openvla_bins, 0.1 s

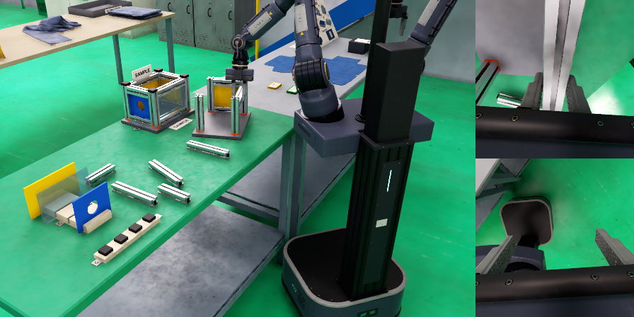R 663 -546 2082, 0 87 48, 95 -15 26, 110. L 4 -252 1983, -4 97 25, 98 8 -16, 30. Base. Camera 888, 0 -87 -49

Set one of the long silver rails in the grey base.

128 128 128 128 128 128 255 128 140 135 128 128 128 46 128 128 128
